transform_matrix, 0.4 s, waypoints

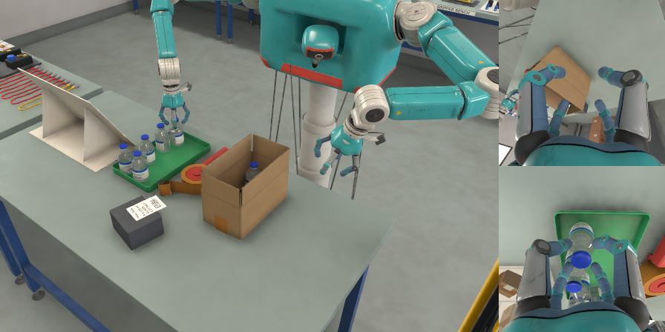R 302 -444 104, 0 0 -100, 73 68 0, 44, tips 0 -28 123, 29 0 123, 0 29 123, -28 0 123. L 423 230 281, -1 -35 -94, 2 94 -35, 66, tips 0 40 123, 39 0 123, 0 -39 123, -39 0 123. Base. Camera 1299 558 969, -66 -44 -61, -56 83 1
right matrix: -0.678 0.735 -0.002 0.302 0.735 0.678 -0.002 -0.444 0.000 -0.003 -1.000 0.104; gripper: 0.044; thumb: 0.000 -0.028 0.123; index: 0.029 0.000 0.123; middle: 0.000 0.029 0.123; ring: -0.028 0.000 0.123
left matrix: -1.000 0.016 -0.014 0.423 0.020 0.938 -0.347 0.230 0.007 -0.347 -0.938 0.281; gripper: 0.066; thumb: 0.000 0.040 0.123; index: 0.039 0.000 0.123; middle: 0.000 -0.039 0.123; ring: -0.039 0.000 0.123
base: 0.000 0.000 0.000

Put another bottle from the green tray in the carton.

right matrix: -0.678 0.735 -0.004 0.303 0.735 0.678 0.003 -0.445 0.005 -0.001 -1.000 0.103; gripper: 0.029; thumb: 0.000 -0.020 0.123; index: 0.021 0.000 0.123; middle: 0.000 0.022 0.123; ring: -0.019 0.000 0.123
left matrix: -1.000 0.016 -0.014 0.423 0.020 0.938 -0.347 0.231 0.007 -0.347 -0.938 0.281; gripper: 0.065; thumb: 0.000 0.039 0.123; index: 0.040 0.000 0.123; middle: 0.000 -0.040 0.123; ring: -0.040 0.000 0.123
